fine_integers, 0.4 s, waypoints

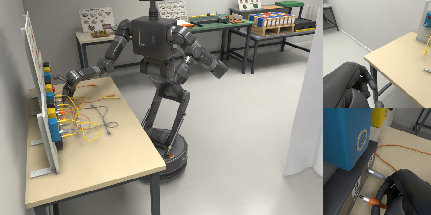R 601 -319 46, 39 -13 -91, -58 -80 -13, 2, tips 18 34 106, 18 57 108, 7 45 62, -10 43 55, -22 42 51. L 367 355 234, 29 -48 -83, -86 -50 -1, 11, tips 17 -28 107, 17 -66 108, 7 -43 74, -10 -41 66, -21 -40 59. Base. Camera 1622 1096 880, -74 -47 -48, -53 85 -2
60058,-31852,4557,29084,-9858,6626,198,1780,3409,10604,1840,5732,10822,652,4482,6179,-990,4300,5533,-2188,4169,5054,36660,35529,23397,23881,-13754,7465,1147,1736,-2798,10681,1732,-6587,10802,655,-4302,7425,-977,-4054,6623,-2093,-3959,5920,0,0,0

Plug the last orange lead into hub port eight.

60193,-31945,4570,29274,-9780,6393,0,1863,4129,10221,2006,4917,10335,651,4521,6236,-1011,4342,5577,-2123,4090,5146,36640,35545,23395,23878,-13756,7479,1168,1806,-2716,10634,1715,-6568,10799,654,-4306,7439,-985,-4042,6680,-2136,-3960,5869,-5,-11,0
